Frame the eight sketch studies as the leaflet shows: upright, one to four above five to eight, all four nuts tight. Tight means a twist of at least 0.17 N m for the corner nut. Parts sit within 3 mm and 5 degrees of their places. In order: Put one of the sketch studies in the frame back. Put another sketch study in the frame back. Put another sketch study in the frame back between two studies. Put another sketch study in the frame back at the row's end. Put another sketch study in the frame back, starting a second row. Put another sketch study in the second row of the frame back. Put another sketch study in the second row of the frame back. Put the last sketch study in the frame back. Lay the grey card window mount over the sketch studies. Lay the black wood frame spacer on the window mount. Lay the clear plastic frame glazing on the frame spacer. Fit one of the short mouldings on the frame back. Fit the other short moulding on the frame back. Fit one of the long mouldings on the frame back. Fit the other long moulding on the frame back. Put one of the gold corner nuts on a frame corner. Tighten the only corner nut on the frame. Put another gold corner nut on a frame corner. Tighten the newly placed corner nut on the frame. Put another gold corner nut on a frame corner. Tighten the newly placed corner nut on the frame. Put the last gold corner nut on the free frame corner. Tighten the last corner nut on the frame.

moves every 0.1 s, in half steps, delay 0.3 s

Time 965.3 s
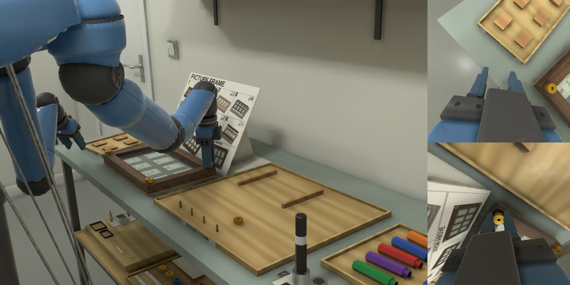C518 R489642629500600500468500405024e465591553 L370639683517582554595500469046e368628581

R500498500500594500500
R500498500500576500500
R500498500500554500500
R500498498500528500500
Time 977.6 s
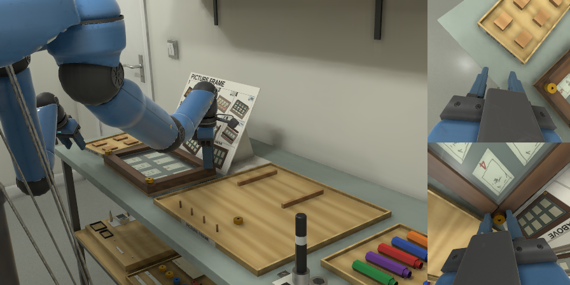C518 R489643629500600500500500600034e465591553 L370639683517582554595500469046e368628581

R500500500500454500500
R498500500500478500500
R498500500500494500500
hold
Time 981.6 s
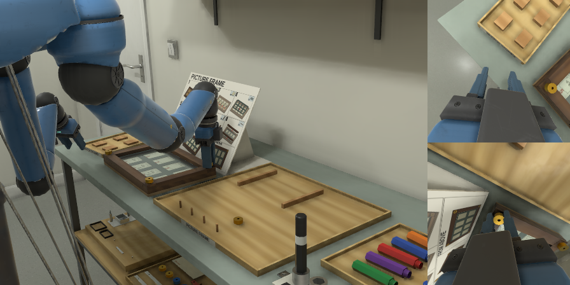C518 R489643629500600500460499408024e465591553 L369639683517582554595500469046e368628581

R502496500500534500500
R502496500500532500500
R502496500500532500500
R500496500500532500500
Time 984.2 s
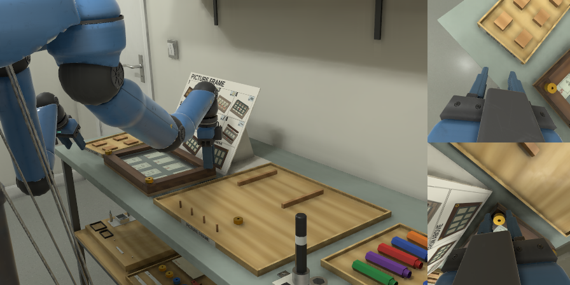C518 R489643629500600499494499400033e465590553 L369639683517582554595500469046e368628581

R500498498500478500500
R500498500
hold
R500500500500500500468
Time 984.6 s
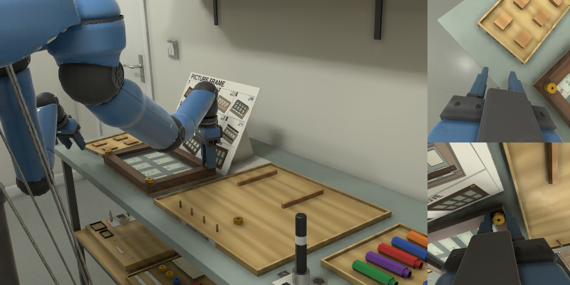C518 R489643628500600499541499409033e465591553 L370639683517582554595500469046e368628581

hold
hold
hold
hold
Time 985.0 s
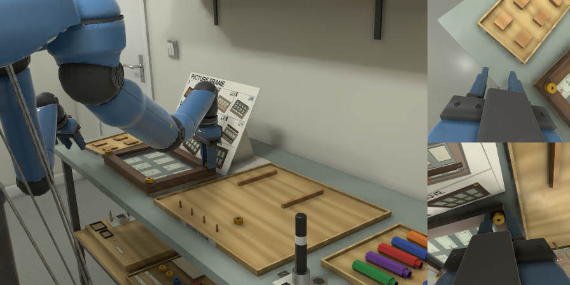C518 R489643629500600499544499410033e465591553 L370639683517582554595500469046e368628581

hold
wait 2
R500498498500508500500
R500498498500514500500
R500500498500516500500
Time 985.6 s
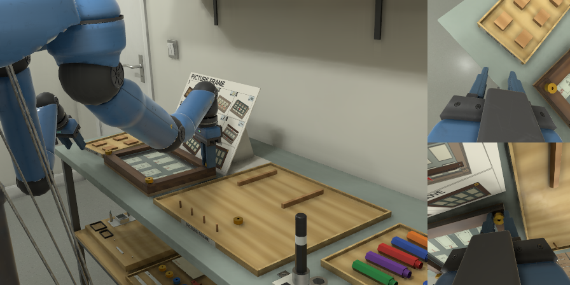C518 R489643629500600499544500410024e465591553 L369639683517582554595500469046e368628581

R500500500500516500500
R500500500500512500500
R500500500500508500500
R500500500500506500500
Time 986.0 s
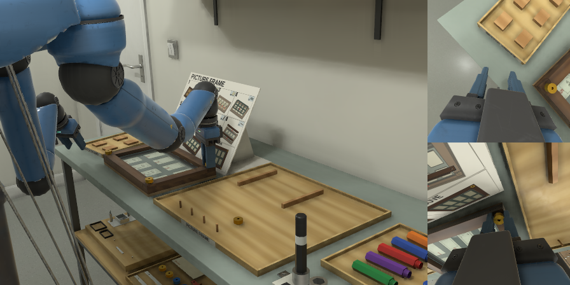C518 R489643629500600499536500407024e465591553 L370639683517582554595500469046e368628581

R500500500500506500500
R500500500500506500500
R500500500500506500500
R500500500500506500500
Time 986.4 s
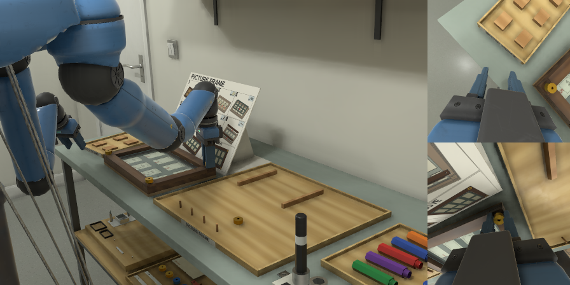C518 R489643629500600500531500405024e465590553 L370639683517582554595500469046e368628581

R500500500500506500500
R500500500500508500500
R500500500500508500500
R500500500500506500500
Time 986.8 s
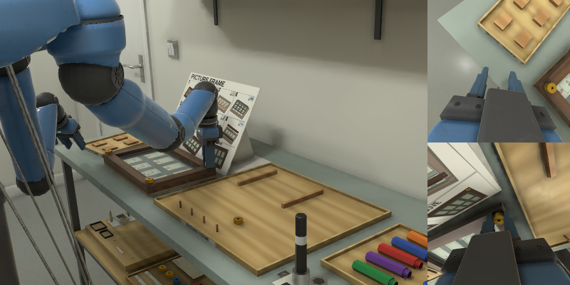C518 R489643629500600500527500404024e465590553 L370639683517582554595500469046e368628581

R500500500500506500500
R500500498500510500500
R500500498500514500500
R500500498500518500500
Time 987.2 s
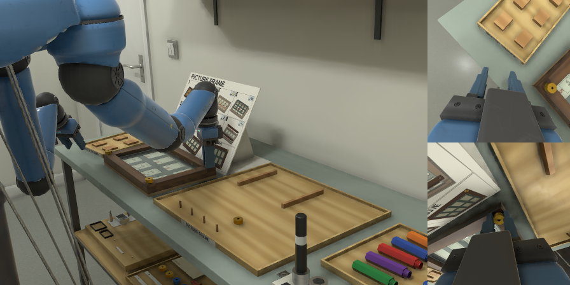C518 R489643629500600500523500403024e465590553 L370639683517582554595500469046e368628581

R500500498500518500500
R500500498500516500500
R500500498500516500500
R500500498500516500500
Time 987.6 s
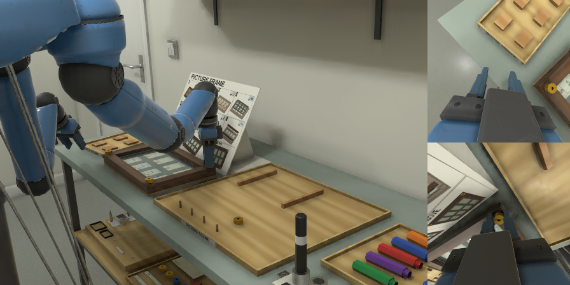C518 R489643629500600500512500401024e465591553 L369639683517582554595500469046e368628581

R500500498500518500500
R500500498500518500500
R502500498498516500500
R502500498498516500500
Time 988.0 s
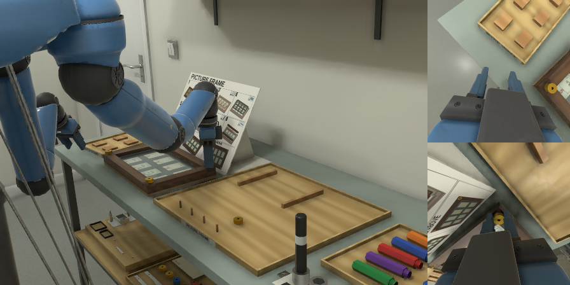C518 R489643629500600500501500400024e465591553 L369639683517582554595500469046e368628581

R500500500500516500500
R500500500500516500500
R500500500500518500500
R500500500500518500500
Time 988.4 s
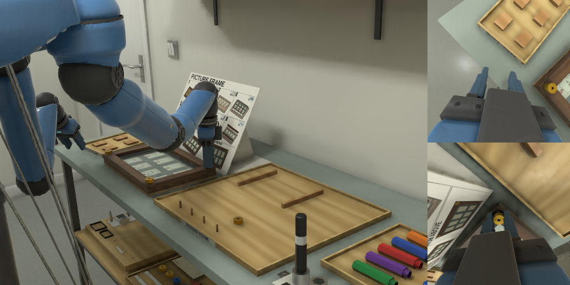C518 R489643629499600499489499401024e465591553 L369639683517582554595500469046e368628581

R500500500500516498500
R500500500500516498500
R500500500500518500500
R500500500500518500500
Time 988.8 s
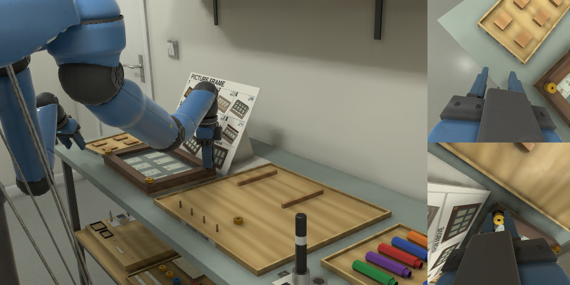C518 R489643629500600499477499403024e465591553 L370639683517582554595500469046e368628581

R500500500500516500500
R500500500500516500500
R500500500500516500500
R500500500500516500500
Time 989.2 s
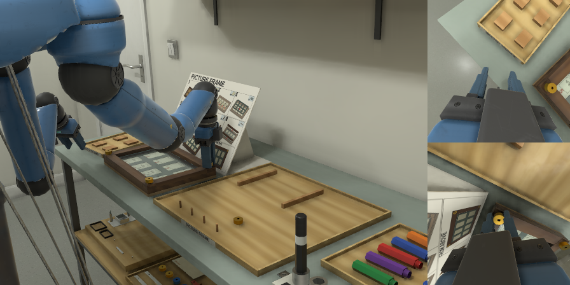C518 R489643629500600499465499406024e465591553 L370639683517582554595500469046e368628581

R500500500500518500500
R500500500500518500500
R500498500500518500500
R500500500500516500500
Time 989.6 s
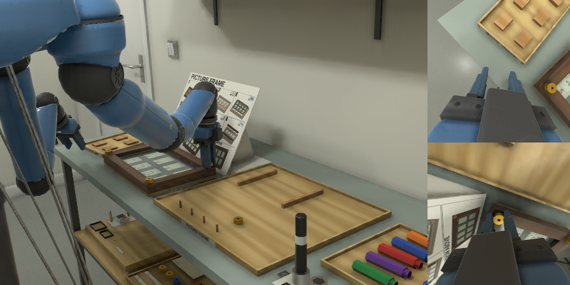C518 R489643629500600499455499411024e465591553 L370639683517582554595500469046e368628581

R500500500500516500500
R500500500500518500500
R500500500500518500500
R500500500500516500500
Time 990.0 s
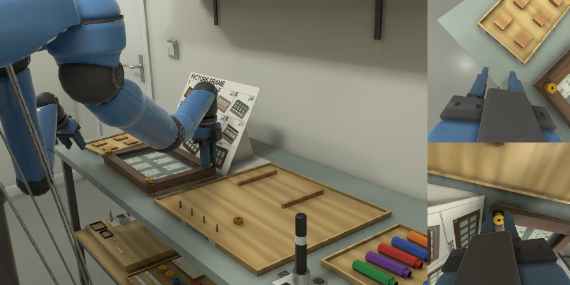C518 R489643629500600499444499417024e465591553 L370639683517582554595500469046e368628581

R498500500500516500500
R500500500500498500500
R500500500500492500500
hold
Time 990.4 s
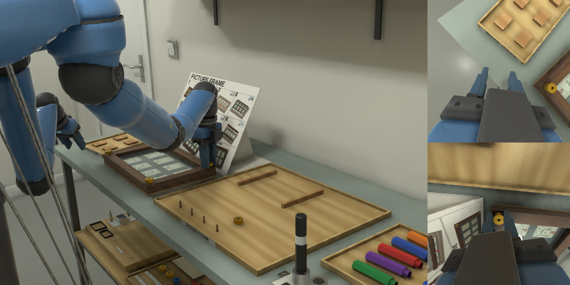C518 R489643629500600499435499424024e465591553 L370639683517582554595500469046e368628581

hold
hold
R500500500500500500515
R500500500500500500514
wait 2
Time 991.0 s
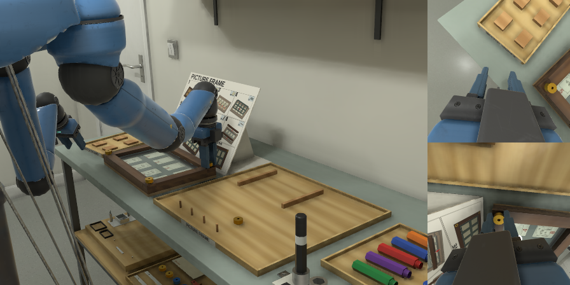C518 R489643629500600499436499423024e465591553 L370639683517582554595500469046e368628581

hold
hold
R500496500 L500496500
R500484500e500486500 L500486500e500486500
R500468500e500470500 L500468500e500468500
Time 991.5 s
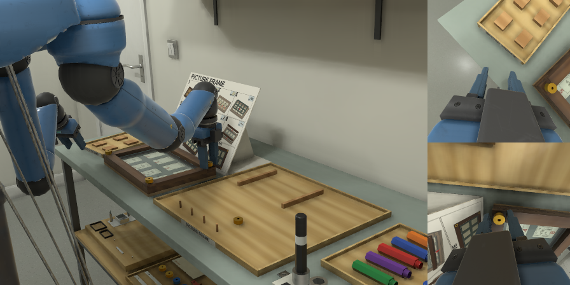C518 R489643629500600499436499423038e465591553 L370639683517582554595500469046e368628581

R500456498e500460500 L500456498e500458500
R500450498e500458500 L500450498e500458502
R500452498e500458500 L500452498e500458504
R500460500e500460500 L500460500e500460500
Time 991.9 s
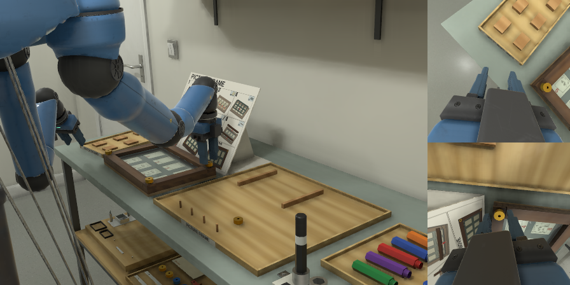C518 R489638629500600499436499423038e465587553 L370634683517582554595500469046e368624581

R500472500e500462500 L500472500e500462494
L500486500
hold
hold
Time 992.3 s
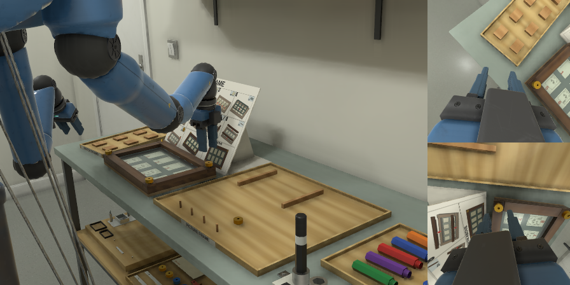C518 R489628629500600499436499423038e465578553 L370624683517582554595500469046e368615581

hold
hold
R489500493500492500500
R479502486500484500500
R468508478500476500500
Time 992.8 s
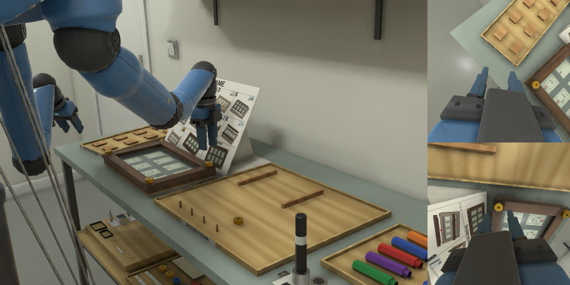C518 R489627629500600499436499423038e465575553 L370623683517582554595500469046e368613581

R460510473500472500500
R456512471500470500500
R456512471500468500500
R458512471500468500500
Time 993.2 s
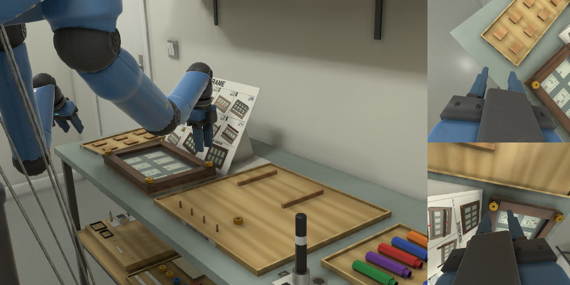C518 R485628626500600499445499416038e462580550 L370623683517582554595500469046e368613581

R456512471498468500500 L500500500
R454514471498470500500
R454512471500470500500
R458512469500470502500
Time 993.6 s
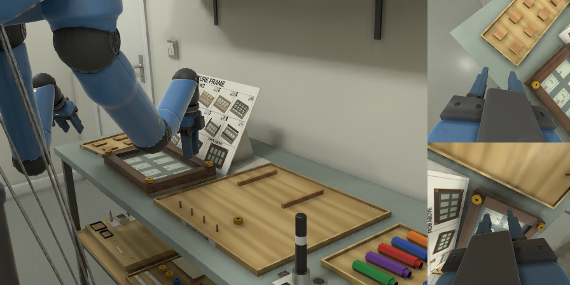C518 R475631620500600500467500406038e457589543 L370623683517582554595500469046e368613581

R460512469500468502500
R460510469500468500500
R458510471500470500500
R458510473498470500500
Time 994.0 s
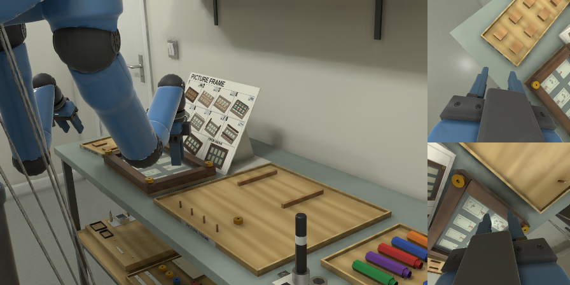C518 R465634613500600500490500400038e452595537 L370624683517582554595500469046e368613581

R458510473498468500500
R460510473500468500500
R460510473500470500500
R468508476500478500500
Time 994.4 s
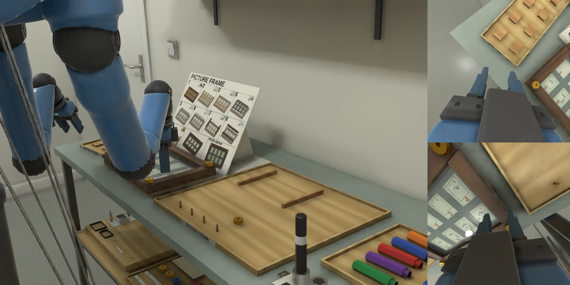C518 R455636607500600500515500401038e447600531 L370623683517582554595500469046e368613581

R479506484500484500500
R489504491
hold
hold
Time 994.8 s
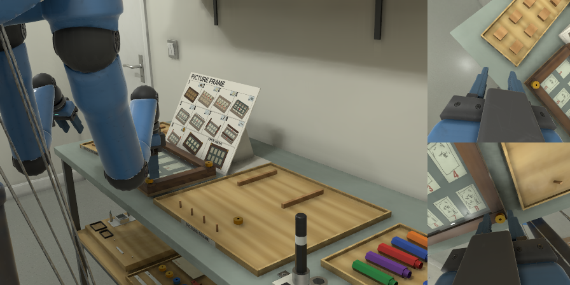C518 R447638601501600500536500407038e444604525 L370623683517582554595500469046e368613581

R500500500
R498504500
R494506500
R494508498
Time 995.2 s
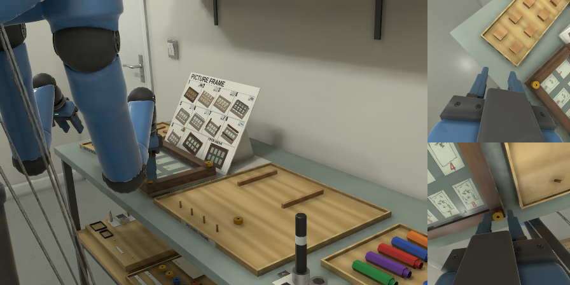C518 R446639600501600500539500408038e443604524 L370624683517582554595500469046e368613581

R496510498
R496512498
R496510498
R496506498
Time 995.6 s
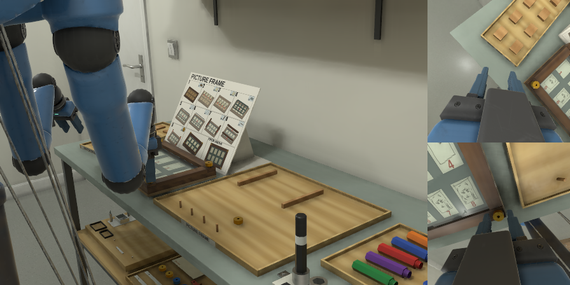C518 R445640600501600500539500408038e443604524 L370624683517582554595500469046e368613581

hold
R498500500
hold
R500500500
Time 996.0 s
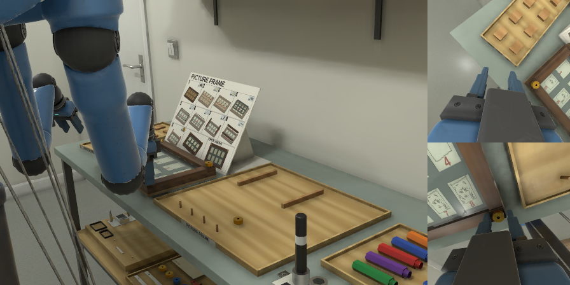C518 R444642600501600500539499408038e443605523 L370624683517582554595500469046e368613581

hold
R502500500
R504498502
R504498504
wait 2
R500500500500500500462
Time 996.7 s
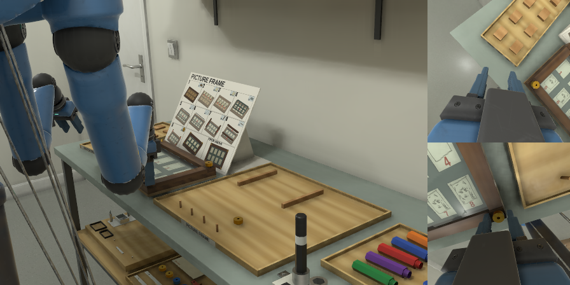C518 R444642600501600500539500408038e443605523 L370623683517582554595500469046e368613581

hold
hold
hold
hold
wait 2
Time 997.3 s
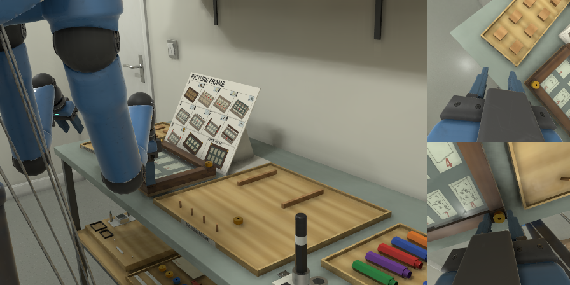C518 R444642601501600500539499408031e443604523 L370623683517582554595500469046e368613581

hold
R500498502500502502500
R500498502500506502500
R500498502500508500500
R500498502502508500500
R500498502502508500500
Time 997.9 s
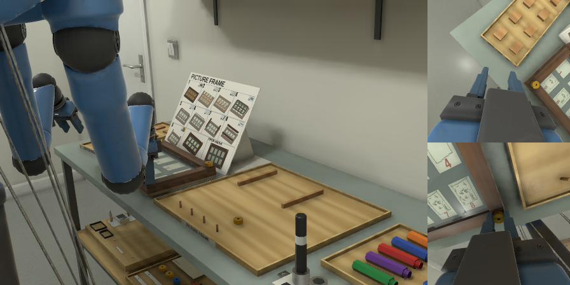C518 R444642600500600499539499408024e443604523 L370623683517582554595500469046e368613581

hold
R500498502500504500500
R500498502500504500500
R500498502500504500500
